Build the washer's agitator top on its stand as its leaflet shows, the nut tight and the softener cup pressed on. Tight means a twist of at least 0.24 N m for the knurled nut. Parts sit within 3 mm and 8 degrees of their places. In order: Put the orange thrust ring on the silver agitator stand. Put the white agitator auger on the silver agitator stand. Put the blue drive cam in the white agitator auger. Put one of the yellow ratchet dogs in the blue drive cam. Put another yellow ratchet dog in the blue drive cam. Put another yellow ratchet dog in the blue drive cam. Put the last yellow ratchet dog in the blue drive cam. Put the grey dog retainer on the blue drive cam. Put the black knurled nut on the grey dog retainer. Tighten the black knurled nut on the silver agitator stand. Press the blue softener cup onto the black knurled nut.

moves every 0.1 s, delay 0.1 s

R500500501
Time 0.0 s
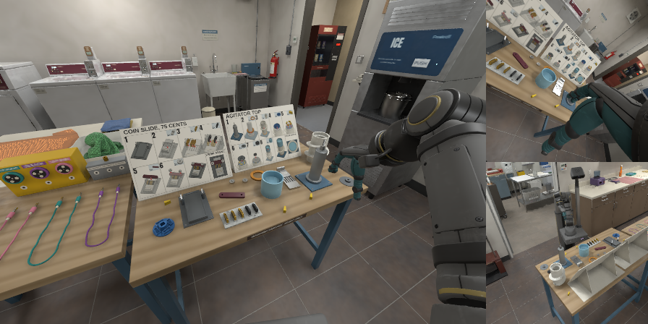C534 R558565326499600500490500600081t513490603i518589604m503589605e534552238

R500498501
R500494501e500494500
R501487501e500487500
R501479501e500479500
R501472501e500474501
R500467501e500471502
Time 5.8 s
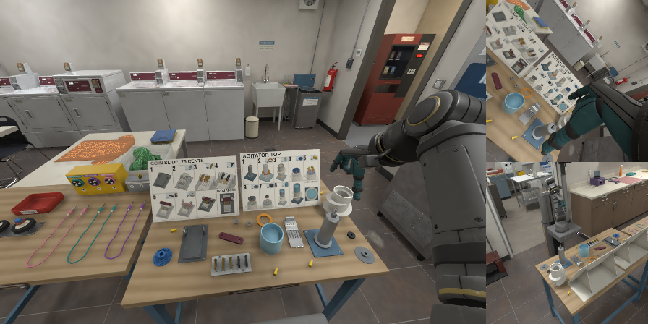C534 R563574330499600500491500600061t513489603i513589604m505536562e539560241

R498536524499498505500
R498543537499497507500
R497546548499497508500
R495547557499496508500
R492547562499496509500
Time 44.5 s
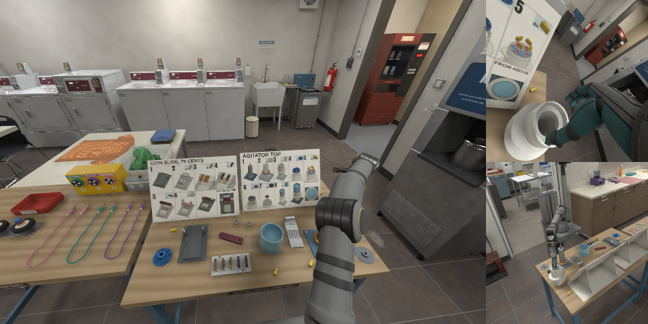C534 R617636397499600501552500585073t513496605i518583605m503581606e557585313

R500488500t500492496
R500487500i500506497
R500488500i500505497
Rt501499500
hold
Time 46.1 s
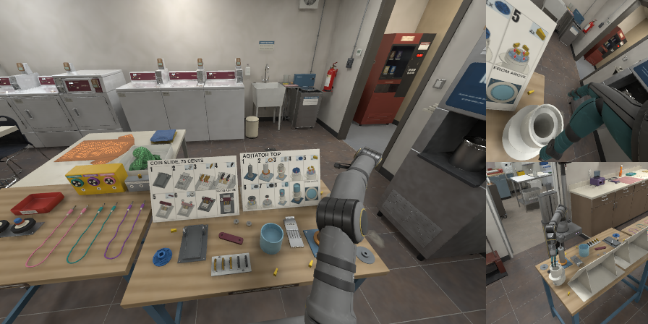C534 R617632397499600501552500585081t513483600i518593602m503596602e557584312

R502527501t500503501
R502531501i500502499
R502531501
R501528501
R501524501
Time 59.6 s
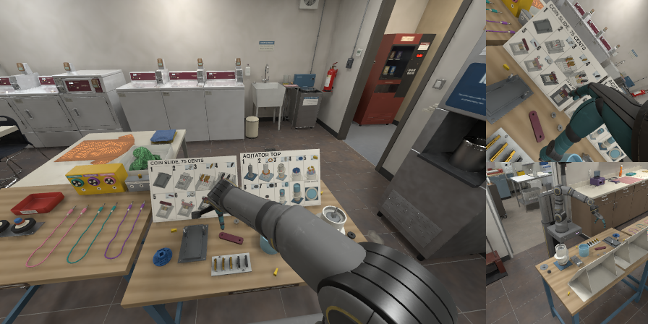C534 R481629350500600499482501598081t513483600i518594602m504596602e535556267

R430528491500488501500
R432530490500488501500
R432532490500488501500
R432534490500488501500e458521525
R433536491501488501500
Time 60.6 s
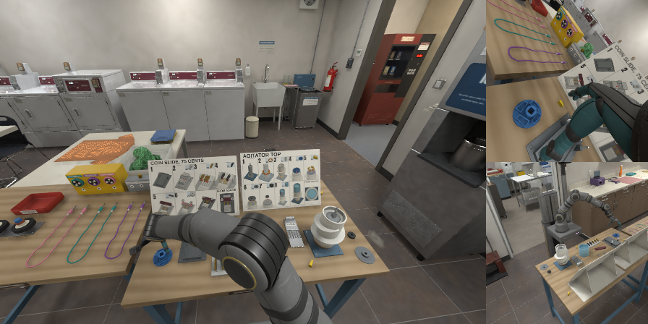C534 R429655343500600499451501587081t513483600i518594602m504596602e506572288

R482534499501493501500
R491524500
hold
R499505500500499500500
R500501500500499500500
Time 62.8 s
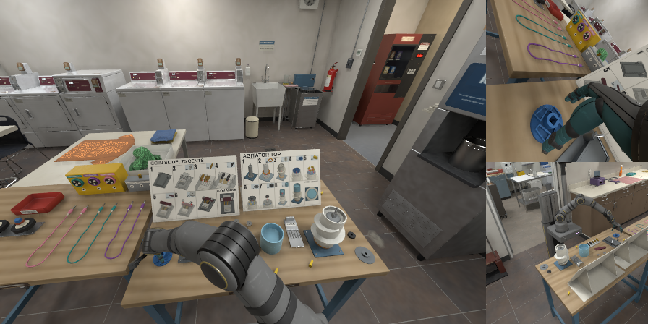C534 R421673342499600499443500582076t513493604i518578606m504585605e497581291

R501520502t500509500i500495500m500488500
R501514501t500510500i500494500m500488500
Rt500510500i500495500m500495500
Rt500503500m500495500
Rt500503500i500498500
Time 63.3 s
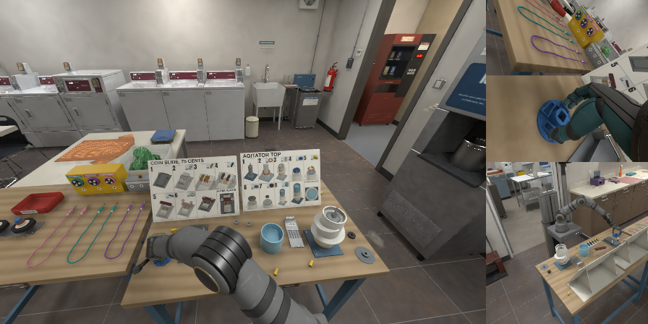C534 R421679342499600499443500582049t512508605i517568605m504570605e494585291

Rt500501500i500498500m500499500
Rt501511499i500492499m500497499
Rt500503500i500498500m500497500
Rt500504499i500496500m500495500
Rt500504500i500496501m500496501
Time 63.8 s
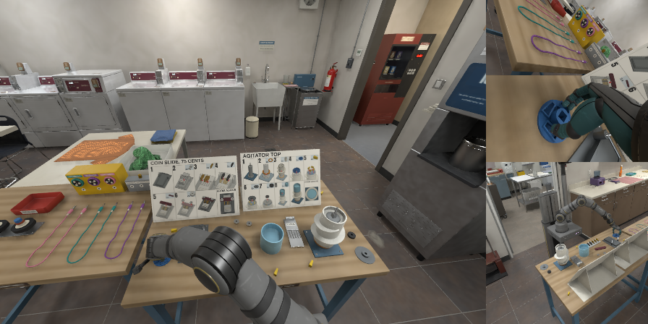C534 R421679342499600499443500582038t513514605i517563605m504566605e494585291

Rt500504500m500495500
Rt500504500i500495500m500495500
Rt500504500i500494500m500495500
Rt500504500i500494500m500495500
Rt500504500i500494500m500495500
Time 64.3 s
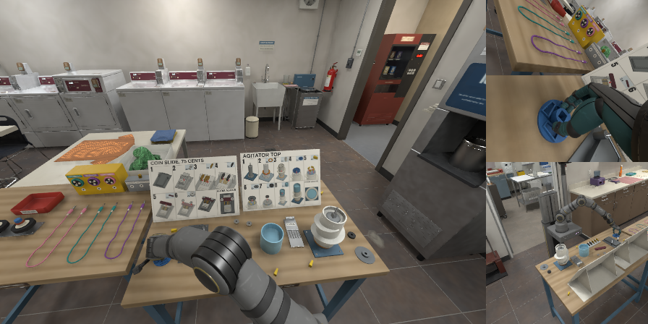C534 R421679342499600499443500582026t513519604i517556606m504558605e494585291

Rt500499500i500500499m500495500
Rm500495500
Rt500508498i500493498m500499499
Rt501516497i500489498m500498499
Rt501514497i500491498
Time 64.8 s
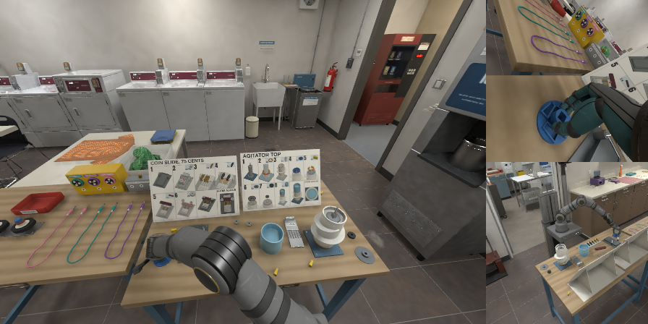C534 R421679342499600499443500582023t513518604i518554605m504555605e494585291

Rt501514497i499491498m500497499
Rt502515496i499490497m500496498
Ri499489497
hold
Rt502516496
hold
Ri499488496
Rt502517496
hold
Rt502518495m500496498
Ri500487495m500495498
R501498501t502519495
R501490501
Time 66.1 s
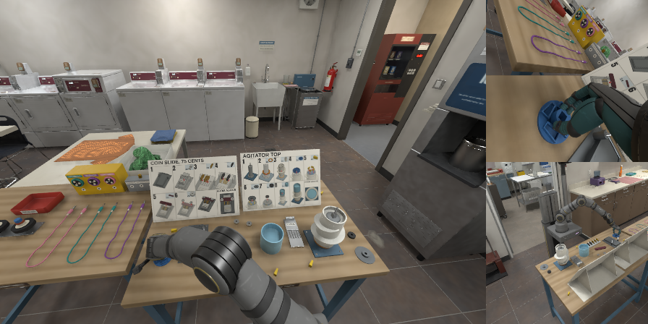C534 R421679342499600499443500582021t512520604i517553606m503554605e494585291

R502480501500501500500
R505466502t503520494i499486495
R510454502499502500500
R521444503499503500500
R532439502499504500500
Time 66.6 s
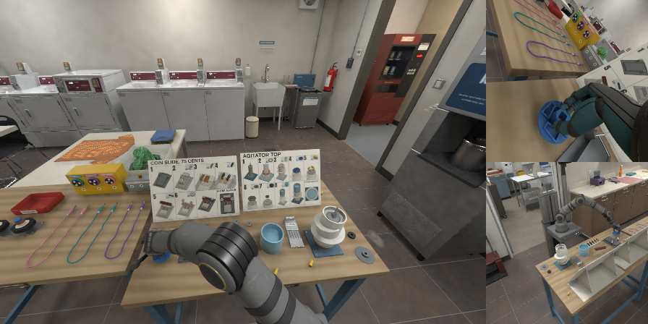C534 R422671343499600499444500583021t512520604i518553605m503554605e498580291

R543440503500505500500
R551445504500505500500
R557450506500505500500
R561455508500505499500
R565459508500505499500
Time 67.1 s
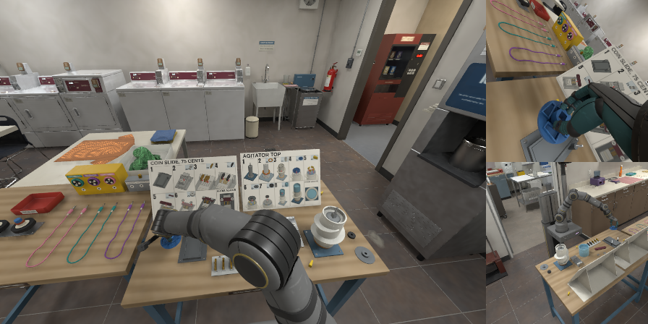C534 R437649344498600499449500586021t513520604i518553605m503554605e514566286

R569463508500505499500
R572466508499505500500
R573469508499505500500
R573471507499505500500
R573472506500505499500
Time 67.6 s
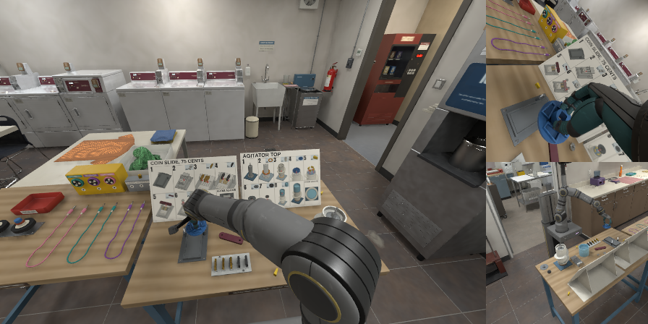C534 R463635347498600499455500589021t513520604i518553605m503554605e530558274

R573474507500505499500
R574475508500505499500
R574477508499505500500
R574477507499505500500
R574478508500505500500
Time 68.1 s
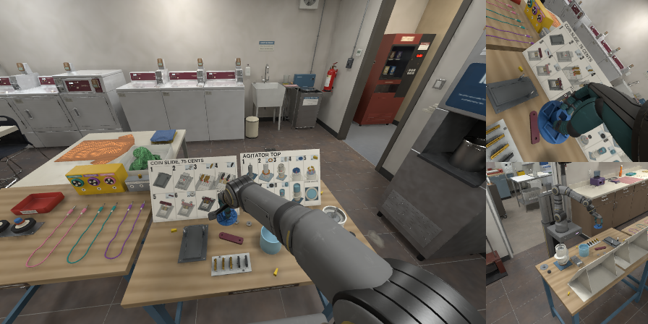C534 R491625350499600500460500592021t513520604i518553605m503554605e539556260

R573480508500505500500
R574482508500505500500
R575484508499505500500
R576485509500505499500
R577486509500505499500
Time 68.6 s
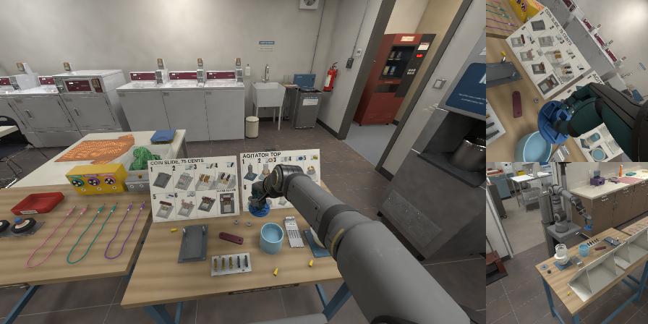C534 R519617353498600500467500594021t513520604i518553605m503555605e544557253

R578487508500506499500
R578488507500506500500
R578491507500506500500
R577493507500506500500
R577497507500506499500
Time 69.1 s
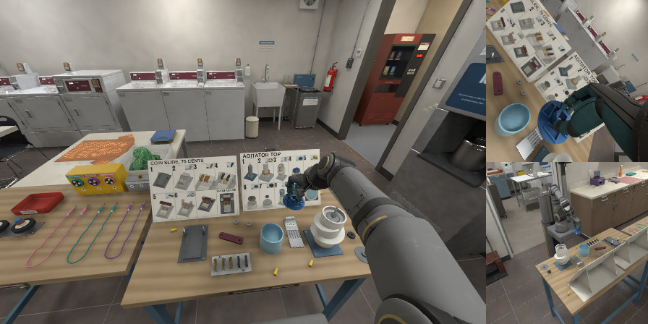C534 R549612356498600500473500596021t513520604i518553605m503555605e545557256

R576500507500506499500
R574504507500506499500
R570508507500506499500
R559516505500506499500
R545523504500506499500
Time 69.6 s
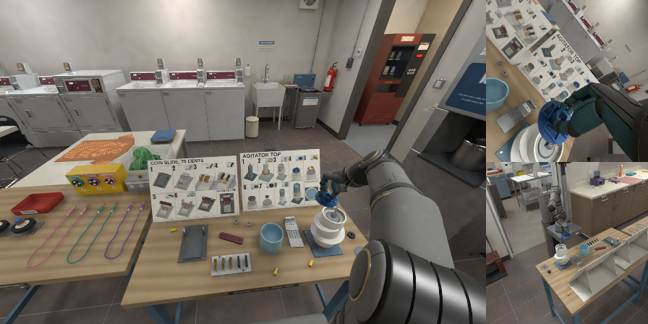C534 R577612358498600499481500598021t513520604i518553605m503555605e544557269

R529526502
R515524501t501519495i499485495m501496499
R507517500
hold
hold
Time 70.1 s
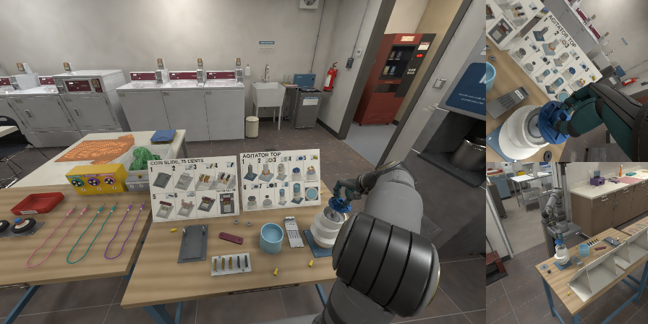C534 R589621359499600499486500599021t512520604i518553605m504555605e545558278

hold
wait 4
R499500501
hold
Rt503519494
hold
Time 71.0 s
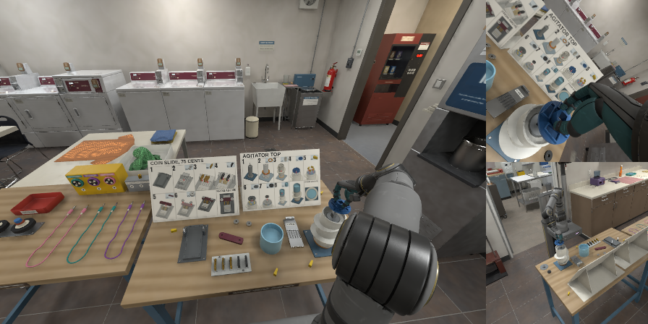C534 R589622359499600500486500599021t512520605i518553605m504555605e545558278

R500500500
hold
hold
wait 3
R498501500501501501500
R496504500502501502500
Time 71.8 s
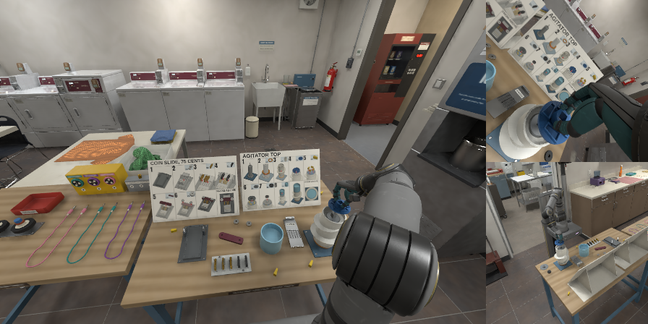C534 R589622359499600500486500599021t512520604i518553606m504555605e545558278

R496510501
R497515501
R499520501
R500521501
R500516500
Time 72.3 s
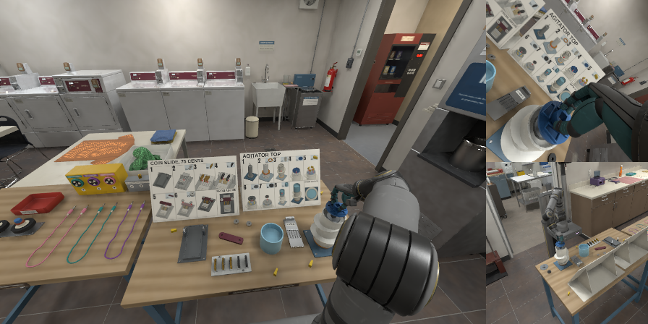C534 R588627359497600501487498599021t512520604i518553606m504555605e545558278

Rt504519495i499485494
hold
hold
hold
hold
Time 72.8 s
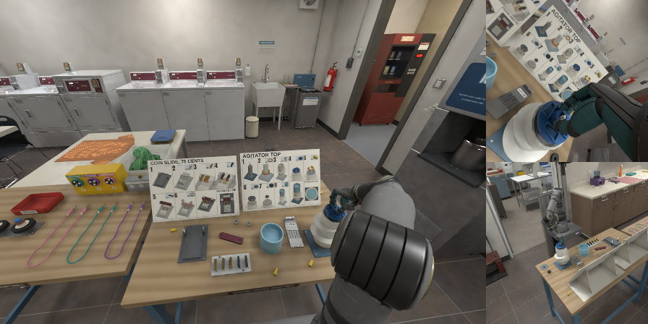C534 R588630359497600501487498599021t514520605i518552605m504554605e545559279

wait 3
R500501501500499500500
R501502501500498500500
R501502501499498500500
R501502500499498500500
R500502500499498499500t501520494
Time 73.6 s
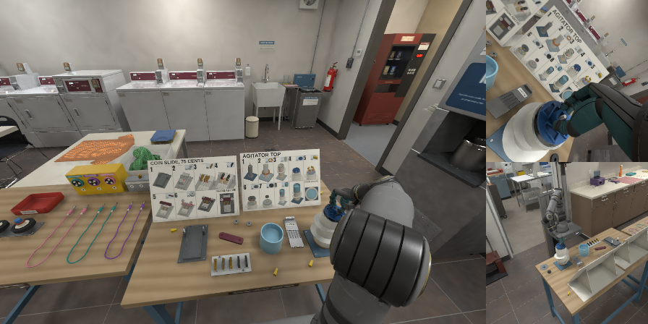C534 R588630359497600501485499599021t514520605i518552605m504554605e545559280

R500502500500497499500
R500503501
R500504501500498500500
R500505501
R500506500
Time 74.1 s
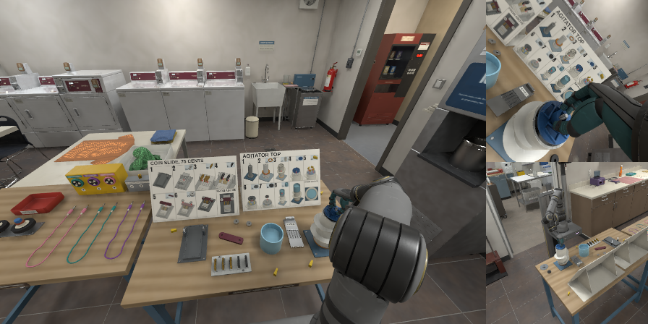C534 R588632359498600501483499598021t513520604i518552605m504555605e545559281

R500507500
R500508500
R500507500
R500507501
R500507501
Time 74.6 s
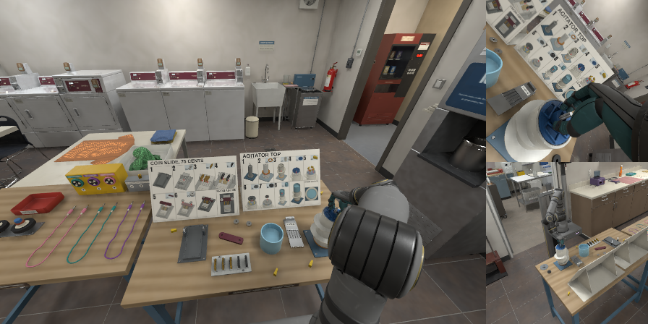C534 R588634359498600500482499598021t513520604i518552605m504555605e545560282

R500507501
R500507501
R500506501
hold
hold
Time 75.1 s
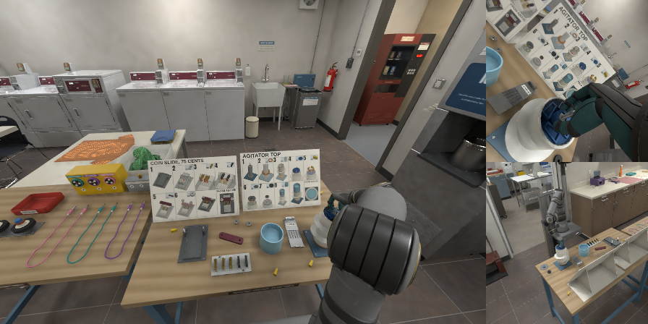C534 R588636359498600501482499598021t513520604i517552605m504554605e545560283

R500500501
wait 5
Rt501512498i500491497m500498500
Rt500502500i500498500m500499500
Rt500499500i500501500m500501500
Rt500499500i500502500m500502500
Rt500499500i500502500m500503500
Rt500498500i500503500m500503500
Rt500494500i500509500m500507500
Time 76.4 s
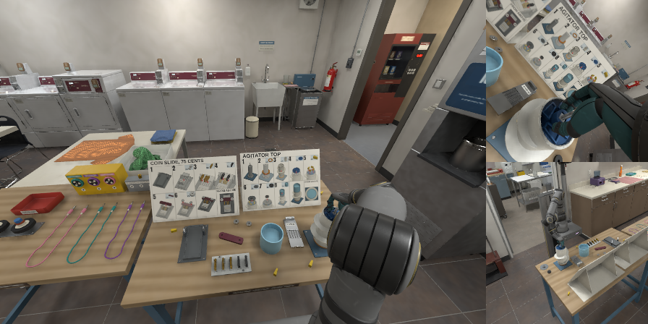C534 R588636359498600500482499598026t513517605i518555605m504557605e545560283

Rt500493500i500510500m500508500
Rt500497500i500508500
hold
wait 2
R501498500t500501500
R500493500
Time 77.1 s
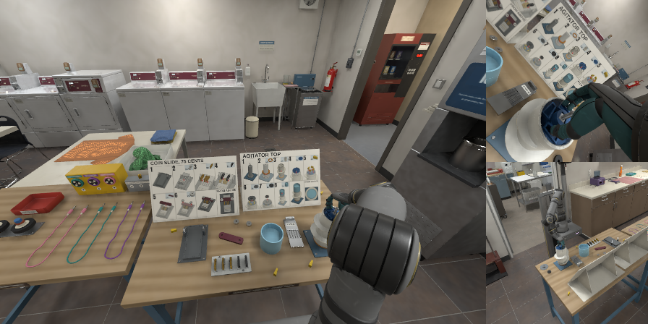C534 R588636359498600500482499598040t512512605i518565605m504565606e545560283

R500488500
R500483500
R500478500
R501472500
R500470500
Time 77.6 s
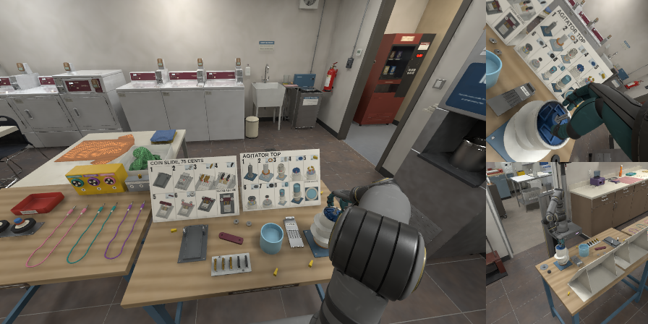C534 R588632359498600500482499598040t513513605i518565605m504565606e545559281

R500471501
R500477501
hold
hold
hold
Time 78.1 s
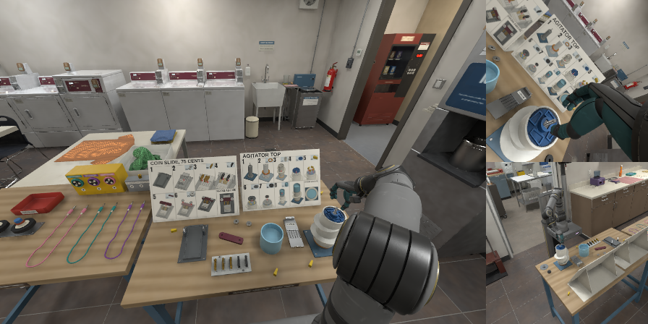C534 R588622359498600500482499598040t513513605i518565605m504565606e545558278

hold
hold
B500503500
B499513500
B498528500
B497543500
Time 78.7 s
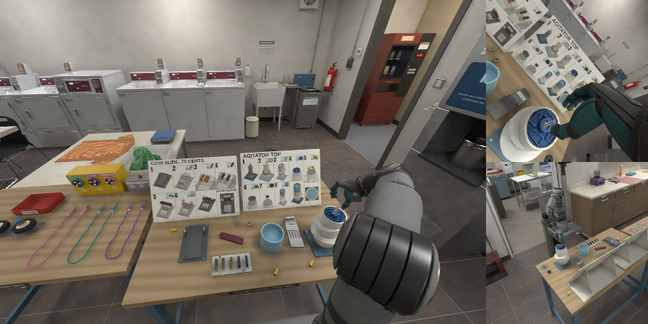C534 R587622359498600500482499598040t513513605i518565605m504565606e543559278

B496553500
R498499500 B495557500
B496555500
B497546500
B498531500
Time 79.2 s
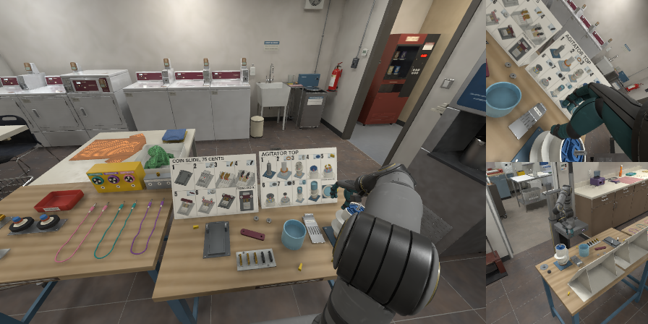C533 R581615360498600501483499599040t513513605i518565605m504565605e537552280

B498514500
hold
hold
hold
hold
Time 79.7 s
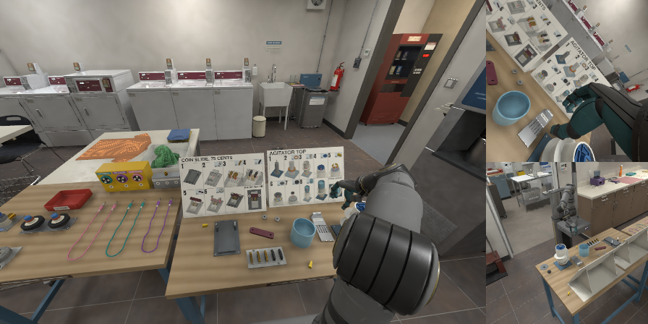C534 R587617359498600500483499599040t513513605i518565605m504565606e543554279

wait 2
Rt500499500i500502500
Rt500494501i499507501m500491496
Rt500486501i497515501m500478483
Rt500481499i495520499m501473467
Rt500483497i496516497m501483467
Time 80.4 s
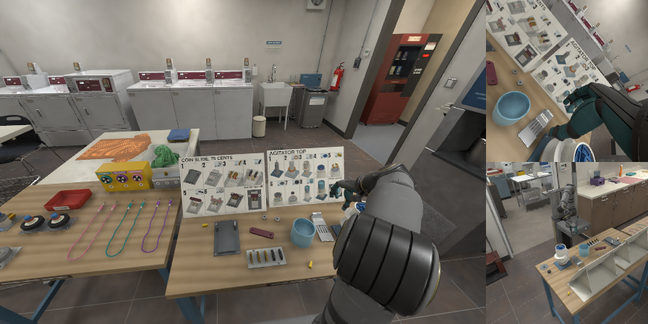C534 R587617359498600500483499598045t512507606i517573607m504555600e543553278

Rm501492477
Rm500499489
Rm500499494
hold
R498496501500498500500t501510501i500495501
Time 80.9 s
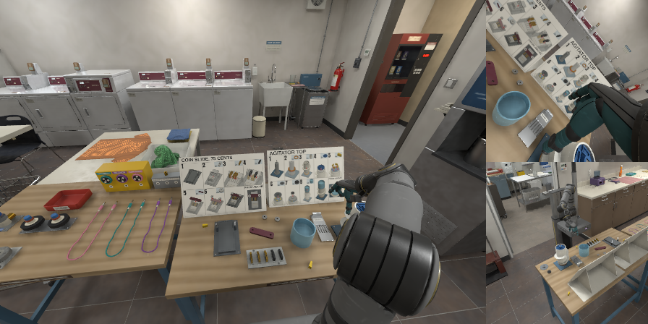C534 R587617359498600500483499598060t512490603i513589604m505537564e543553278

R495490502500495500500t501516501i500489501
R487484503500491500500t500516501i500488501
R477481504500486500500t500514500i500487500
R463483506500482500500t500514500i500487500
R448487508500478500500t500506500i500487500
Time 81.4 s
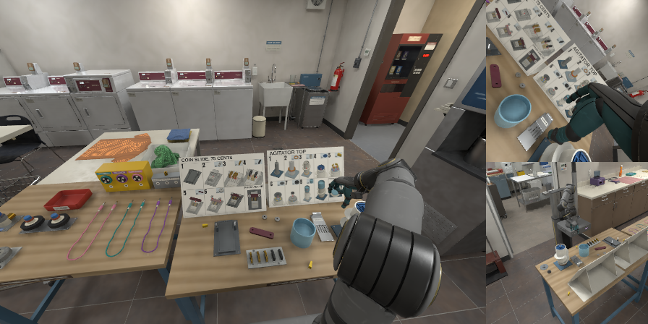C534 R584613360498600500475499597036t513507604i513575605m505536563e543553278

R436494510500476500500t500504500i500495500
R429501511500475500500t500502500i500495500
R426506511500475500500
R425509511500476500500t500499500i500498500
R424512511500477500500t500507499i500493499m500500499
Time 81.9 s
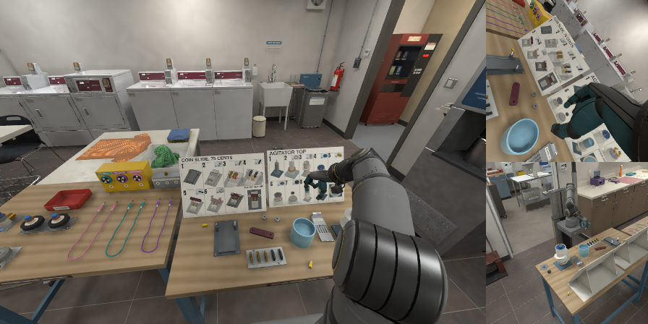C534 R561611363499600500447499585022t513515604i513563605m505536563e541553276

R424515511499477500500t500501500i500499500
R425519511500478500500t500508499i500492499m500500499
R426522511500478500500t500499500i500502500m500500501
R427524511500479500500
R428526511500479500500
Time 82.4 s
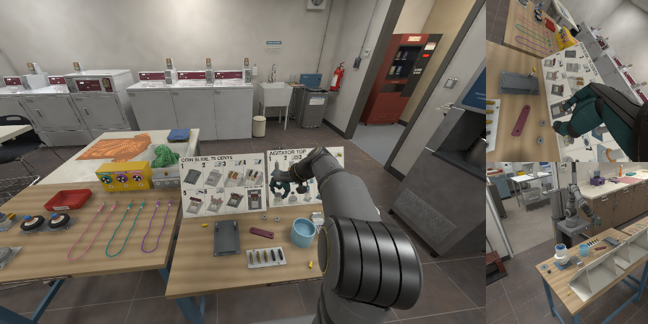C534 R532617368499600499424500565014t513520604i513558605m505536562e537553279

R428527511500479501500
R429529510500479501500
R430531510500479501500
R430533510500479500500e474521533
R432535510500479500500
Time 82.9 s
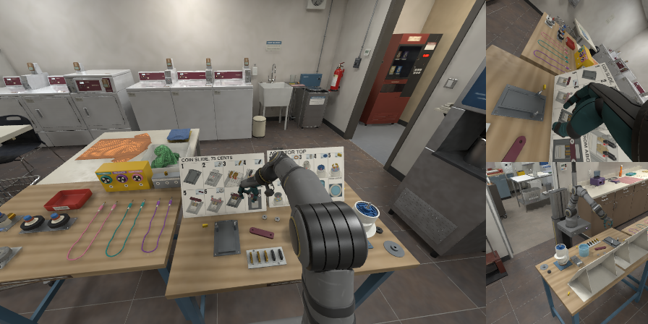C534 R504627372500600498409500541019t513518604i513562605m505536563e531558290

R432538509501479500500
R434541509501479501500
R435544509501479501500
R439547509500479501500
R445550509500480500500
